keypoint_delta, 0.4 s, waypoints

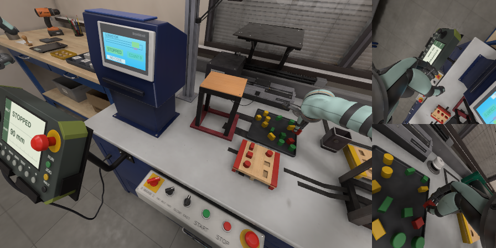R 499 430 438, 0 100 0, 83 0 56, 8, tips 13 30 104, 19 52 105, 5 50 105. L -273 75 244, 48 62 62, 37 -79 49, 30, tips 13 -18 104, 20 -61 105, 6 -61 105. Base. Head -12 32. Camera 495, 3 69 72, 100 -4 0

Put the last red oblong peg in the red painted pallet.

R452475454514501498485501502t501512496i499494498m499494497 L500500499502496502498503498t500500500i500500500 B500500500
